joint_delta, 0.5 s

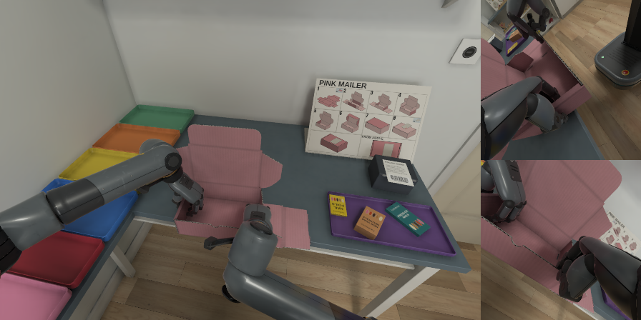R joints 24 20 -64 112 -16 -89 73, 478 33 844, 18 -1 -98, 98 -2 18, 0, tips 24 44 80, 24 48 124, 6 44 75, -13 40 67. L joints 36 58 -44 97 84 -74 -56, 540 248 807, 1 26 -97, 1 97 26, 5, tips 16 -37 122, 24 -57 123, 6 -58 124, -13 -56 120. Torso joints 639. Base. Head 9 41. Camera 133 13 1402, 74 11 -66, 15 -99 0

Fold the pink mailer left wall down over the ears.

R514505512519493495486500t499500500i500498499m500500500r500500500 L501531546508584499498502t500501500i500499500m500499500r500499500 B500500500 E500500
